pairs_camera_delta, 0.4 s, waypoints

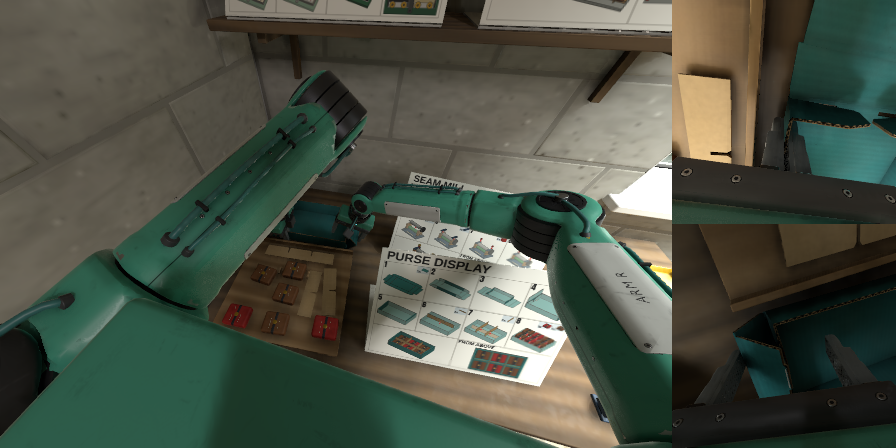R 39 34 786, -23 51 83, -94 -34 -6, 86. L -181 43 822, 3 61 79, 22 -78 59, 2. Base. Head 17 49. Camera 1527, 0 -66 -75

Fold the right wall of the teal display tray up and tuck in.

R: position x=-24 y=-12 z=-5 rotation rx=+0.5 ry=-1.6 rz=+1.4 grip=-1 | L: position x=+2 y=+1 z=+0 rotation rx=+0.1 ry=-0.7 rz=+0.3 grip=-2 | base forward=+0 left=+0 turn_left=+0.0 | head pan=+0.1 tilt=+0.0
